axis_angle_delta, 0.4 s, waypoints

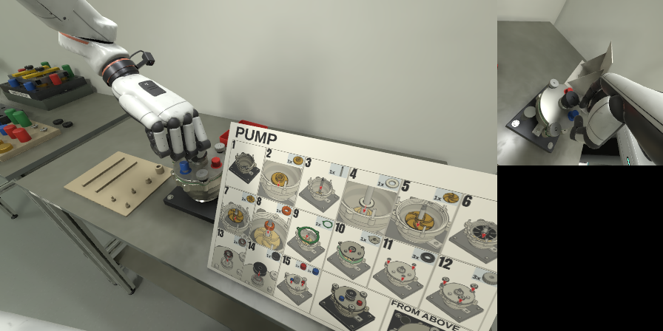R 506 23 1008, -14 -2 -99, -22 -97 5, 10, tips 24 45 154, 25 89 156, 9 62 105, -14 57 94, -30 55 85. Camera 136 -216 1321, 76 17 -63, 18 -98 -5

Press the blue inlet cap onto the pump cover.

position: 0.0 0.0 0.2; rotation: 0.15 0.92 0.35 0.2; gripper: 0.7; thumb: 0.0 0.1 0.1; index: 0.0 -0.3 0.0; middle: 0.0 0.0 0.0; ring: 0.0 0.0 0.0; little: 0.0 0.0 0.0
